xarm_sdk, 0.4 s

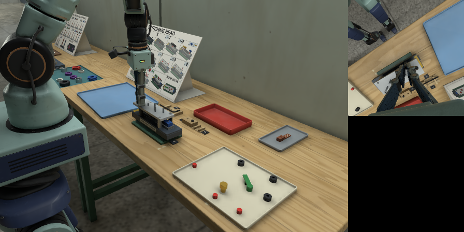R 392 140 106, 0 0 -100, 28 96 0, 9. Base. Camera -107 -693 522, 55 71 -45, 79 -61 1
arm.set_servo_cartesian([392.2, 139.5, 106.2, -179.9, 0.3, 163.5])
arm.set_gripper_position(53)
base.move(0.0, 0.0, 0.0)

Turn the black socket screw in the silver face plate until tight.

arm.set_servo_cartesian([391.7, 138.6, 106.2, -180.2, 0.2, 120.0])
arm.set_gripper_position(0)
base.move(-0.1, -0.1, 0.0)
